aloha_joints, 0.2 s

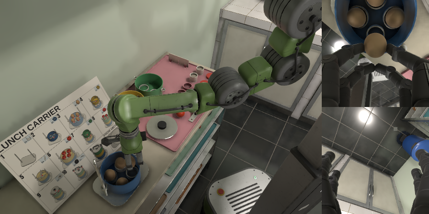R joints 32 -24 77 58 124 143 27, 408 -397 201, 0 0 -100, 42 91 0, 126, tips 18 -74 147, 18 74 147, -18 74 147, -18 -74 147. L joints 83 -11 68 38 138 119 -135, 130 623 118, -3 -3 -100, 98 -21 -2, 30, tips 18 22 147, 18 -24 146, -18 -7 142, -18 7 142. Torso joints 841. Base. Camera -333 711 859, 64 -26 -72, -37 -93 0
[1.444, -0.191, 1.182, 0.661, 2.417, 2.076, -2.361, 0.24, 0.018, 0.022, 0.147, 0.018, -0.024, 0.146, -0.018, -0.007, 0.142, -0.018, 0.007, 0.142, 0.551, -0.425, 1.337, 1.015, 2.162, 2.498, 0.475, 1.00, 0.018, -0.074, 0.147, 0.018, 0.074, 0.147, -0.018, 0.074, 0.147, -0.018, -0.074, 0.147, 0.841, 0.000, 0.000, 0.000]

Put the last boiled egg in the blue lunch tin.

[1.449, -0.190, 1.136, 0.673, 2.452, 2.022, -2.335, 0.12, 0.018, 0.012, 0.144, 0.018, -0.010, 0.142, -0.018, -0.009, 0.143, -0.018, 0.007, 0.143, 0.551, -0.426, 1.338, 1.015, 2.162, 2.498, 0.475, 1.00, 0.018, -0.074, 0.147, 0.018, 0.074, 0.147, -0.018, 0.074, 0.147, -0.018, -0.074, 0.147, 0.841, 0.000, 0.000, 0.000]
